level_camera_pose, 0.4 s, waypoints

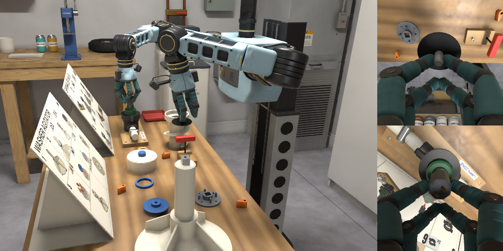R -241 410 1320, 0 100 -1, 85 -1 -52, 21, tips 19 -19 130, 19 18 130, -19 5 130, -19 -5 130. L 5 337 948, 20 98 5, -27 0 96, 6, tips 19 9 130, 19 -13 130, -19 -7 130, -19 4 130. Base. Camera 568, 1 37 93, 100 -2 0
R440603580500600499585499448021t500500500i500500500m500500500r500500500 L501584487520598505473500596006t500500500i500500500m500500500r500500500 B500500500

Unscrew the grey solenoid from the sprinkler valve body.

R442602579501600500598499480006t500525488i500463477m500465473r500535471 L501584487520598505473500596000t500487494i500521489m500520489r500481488
